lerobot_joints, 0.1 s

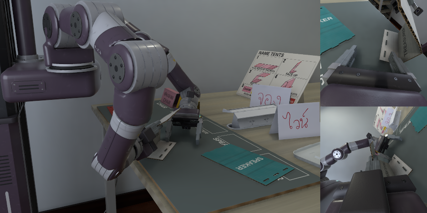R joints 71 89 14 111 -111 -83 24, 287 -212 114, 75 65 11, 43 -35 -83, 2. L joints -20 77 38 27 -118 -73 -142, 407 -138 31, -46 -73 -51, -84 54 -1, 94. Torso joints 730. Base. Camera 29 -977 400, 32 91 -27, 94 -33 0
{"right_j1.pos": 70.5, "right_j2.pos": 89.5, "right_j3.pos": 14.3, "right_j4.pos": 111.2, "right_j5.pos": -111.4, "right_j6.pos": -83.0, "right_j7.pos": 24.4, "right_grip.pos": 2, "left_j1.pos": -20.1, "left_j2.pos": 77.5, "left_j3.pos": 37.5, "left_j4.pos": 27.2, "left_j5.pos": -118.5, "left_j6.pos": -73.0, "left_j7.pos": -142.1, "left_grip.pos": 100, "t1.pos": 729.8, "forward.pos": 0.0, "left.pos": 0.0, "turn_left.pos": 0.0}

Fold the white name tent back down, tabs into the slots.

{"right_j1.pos": 70.8, "right_j2.pos": 89.6, "right_j3.pos": 14.1, "right_j4.pos": 111.0, "right_j5.pos": -111.0, "right_j6.pos": -83.2, "right_j7.pos": 25.8, "right_grip.pos": 0, "left_j1.pos": -20.2, "left_j2.pos": 77.3, "left_j3.pos": 37.9, "left_j4.pos": 27.2, "left_j5.pos": -118.4, "left_j6.pos": -72.5, "left_j7.pos": -142.8, "left_grip.pos": 100, "t1.pos": 729.4, "forward.pos": 0.0, "left.pos": 0.0, "turn_left.pos": 0.0}
